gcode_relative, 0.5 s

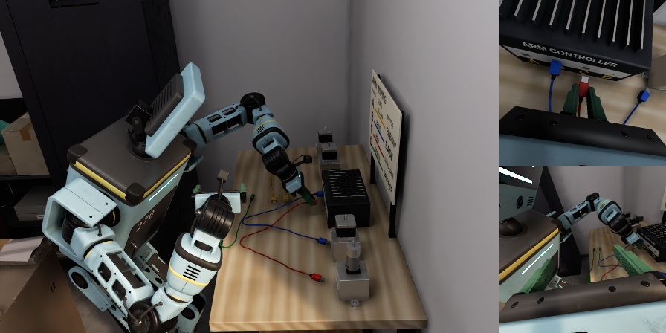R 415 -67 313, -41 89 -19, 91 41 -5, 110. L 555 312 62, 53 19 -83, 34 -94 0, 17. Base. Camera 950 -966 938, -39 79 -48, 91 40 -8

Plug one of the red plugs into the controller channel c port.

T2 G91 G1 X9.3 Y4.2 Z-2.1 A0.4 B0.3 C0.5 S0.0
